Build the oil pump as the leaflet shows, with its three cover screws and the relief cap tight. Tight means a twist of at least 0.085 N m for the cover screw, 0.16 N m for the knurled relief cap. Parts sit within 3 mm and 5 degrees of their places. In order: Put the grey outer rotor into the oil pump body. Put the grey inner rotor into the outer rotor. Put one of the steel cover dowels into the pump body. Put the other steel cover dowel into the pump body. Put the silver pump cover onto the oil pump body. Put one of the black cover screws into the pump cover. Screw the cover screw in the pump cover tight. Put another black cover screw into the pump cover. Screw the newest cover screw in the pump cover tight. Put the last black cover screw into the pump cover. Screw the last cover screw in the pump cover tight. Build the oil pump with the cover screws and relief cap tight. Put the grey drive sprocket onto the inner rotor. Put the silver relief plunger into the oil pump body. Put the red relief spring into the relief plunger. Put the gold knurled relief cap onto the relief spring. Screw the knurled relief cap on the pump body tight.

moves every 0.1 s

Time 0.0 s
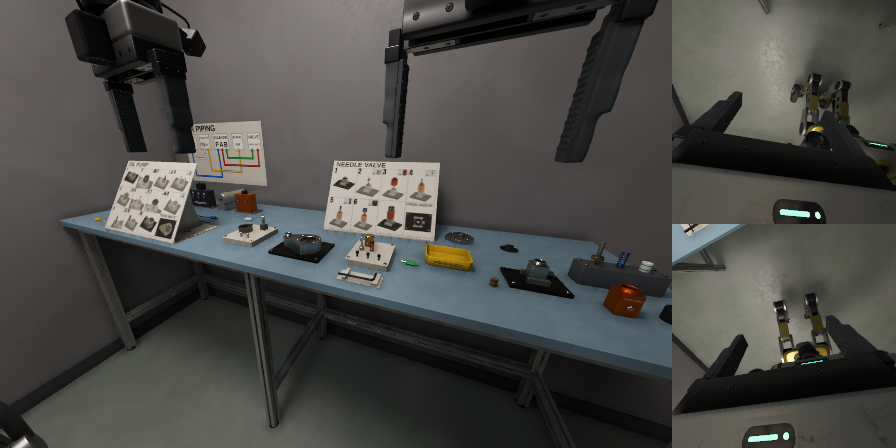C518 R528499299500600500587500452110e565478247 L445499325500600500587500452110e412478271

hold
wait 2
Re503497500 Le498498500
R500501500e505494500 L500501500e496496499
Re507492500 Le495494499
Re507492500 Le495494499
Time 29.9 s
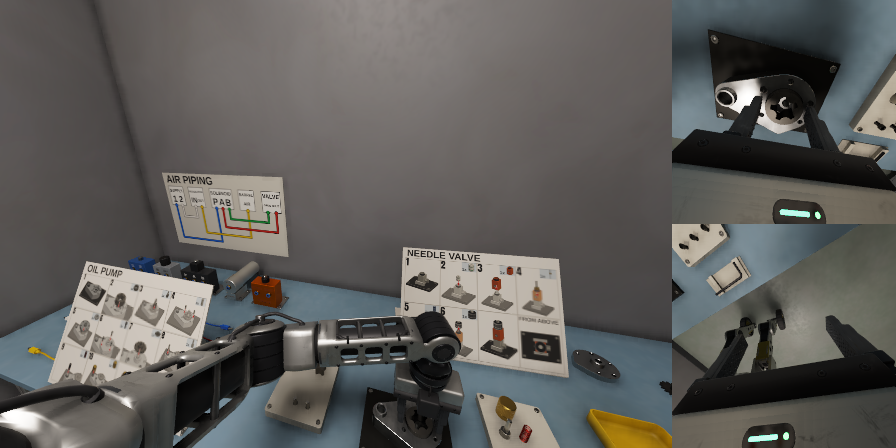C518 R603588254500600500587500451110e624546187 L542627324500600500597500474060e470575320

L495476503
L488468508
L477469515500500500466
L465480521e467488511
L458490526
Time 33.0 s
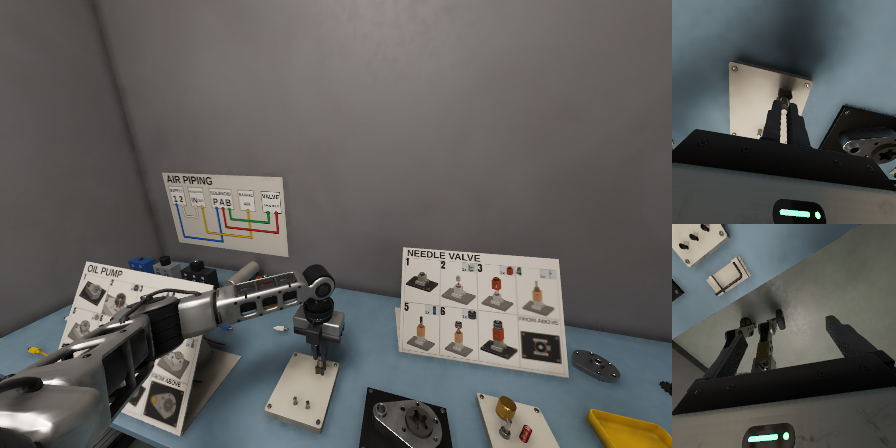C518 R603588254500600500587500451110e624546187 L491622356500600500597500475010e428565321

hold
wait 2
L500490500
L500479500
L502469499
L505465498
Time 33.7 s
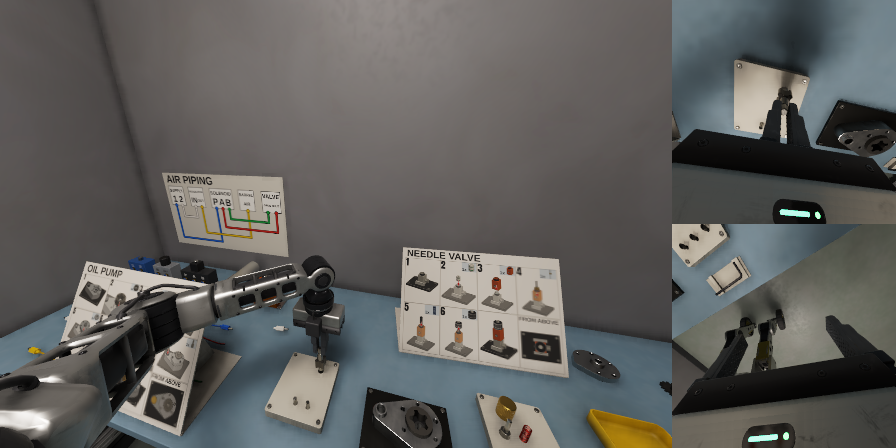C518 R603588254500600500587500451110e624546187 L491616355500600500597500475009e427563321

L511464494
L519467488
L530474482
L538483477e530497510
L544491473e533494510
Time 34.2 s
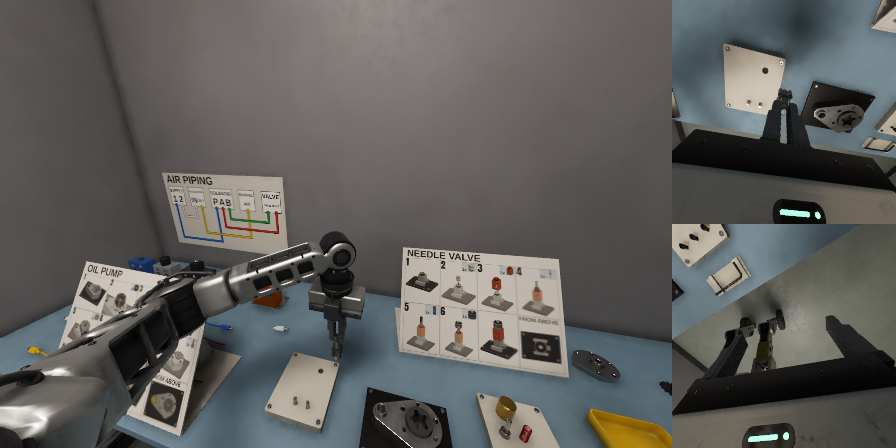C518 R603588254500600500587500451110e624546187 L501600350500600500597500475009e437560326

L546496471e537495508
L547498470e538495506
L547499470e541492505
L547500471e543496501
L546501472e544500497
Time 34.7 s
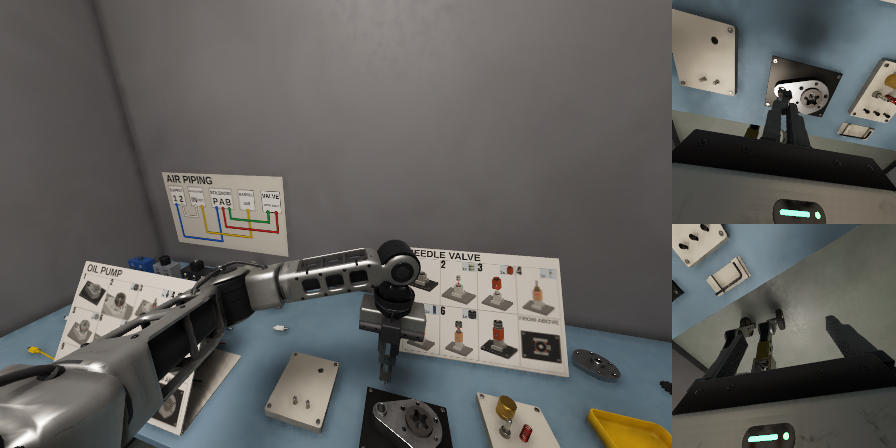C518 R603587254500600500587500451110e624546187 L526597334500600500597500475009e458556329

L541506474
L533512479
L519522488
L507529496
L500529500
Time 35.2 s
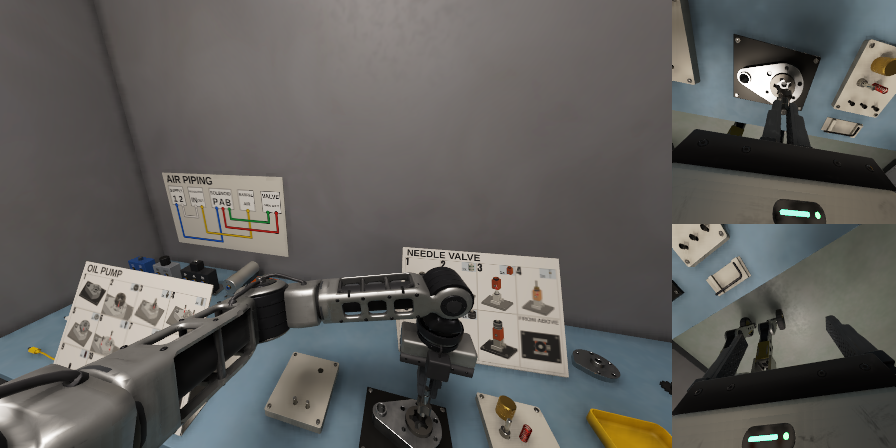C518 R603587254500600500587500451110e624546187 L543606324500600500597500475009e471561326

L499523500
L500512500
hold
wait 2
L500500500
L500501501500501500500
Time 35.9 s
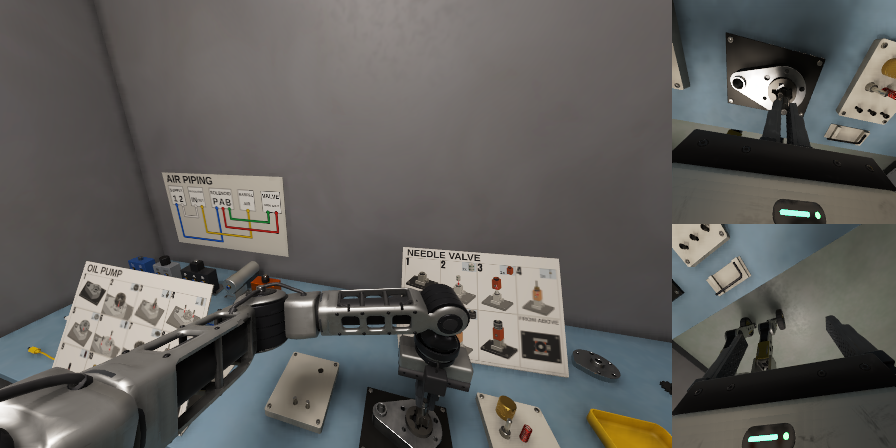C518 R603587254500600500587500451110e624546187 L543613324500600500597500475009e471564325

hold
hold
hold
L499501500
L499502500
L500503499
